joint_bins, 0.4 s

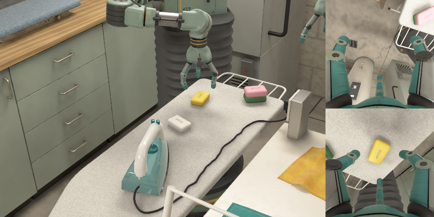R joints 96 25 -98 105 -118 99 0, 467 -74 962, 1 0 -100, -65 -76 -1, 100, tips 0 -58 147, 50 29 147, -50 29 146. L joints 112 49 -97 78 -123 127 -106, 542 363 1123, 0 0 -100, 0 -100 0, 142, tips 0 82 147, 71 -41 147, -71 -41 147. Torso joints 380. Camera 1985 -434 1799, -85 12 -52, 17 99 -4

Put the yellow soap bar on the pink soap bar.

128 129 127 129 128 127 122 180 128 128 128 128 128 128 128 128 128 128 128 128 128 128 128 128 255 128 128 128 128 128 128 128 128 128 128
